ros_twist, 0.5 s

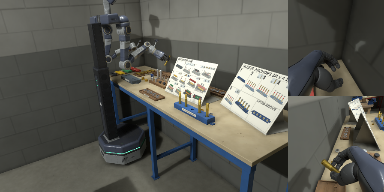R 471 -289 196, 70 -4 -71, -5 -100 0, 10, tips 15 34 124, 24 60 125, 5 60 125, -10 43 56, -22 41 51. L 474 250 167, 66 -1 -75, -8 -100 -6, 27, tips 15 -26 125, 24 -68 126, 6 -67 126, -10 -40 66, -22 -39 59. Base. Camera -667 -1950 595, 42 83 -35, 87 -48 -8

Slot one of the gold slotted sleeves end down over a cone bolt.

right_twist: {linear: {x: 0.000, y: 0.000, z: 0.000}, angular: {x: 0.00, y: 0.00, z: 0.00}}
right_gripper: {position: 0.000}
right_thumb: {thumb_x: 0.000, thumb_y: 0.000, thumb_z: 0.000}
right_index: {index_x: 0.000, index_y: 0.000, index_z: 0.000}
right_middle: {middle_x: 0.000, middle_y: 0.000, middle_z: 0.000}
right_ring: {ring_x: 0.000, ring_y: 0.000, ring_z: 0.000}
right_little: {little_x: 0.000, little_y: 0.000, little_z: 0.000}
left_twist: {linear: {x: 0.006, y: -0.092, z: -0.024}, angular: {x: 0.27, y: 0.30, z: -0.57}}
left_gripper: {position: 0.027}
left_thumb: {thumb_x: 0.000, thumb_y: 0.000, thumb_z: 0.000}
left_index: {index_x: 0.000, index_y: 0.000, index_z: 0.000}
left_middle: {middle_x: 0.000, middle_y: 0.000, middle_z: 0.000}
left_ring: {ring_x: 0.000, ring_y: 0.000, ring_z: 0.000}
left_little: {little_x: 0.000, little_y: 0.000, little_z: 0.000}
cmd_vel: {linear: {x: 0.000, y: 0.000}, angular: {z: 0.000}}
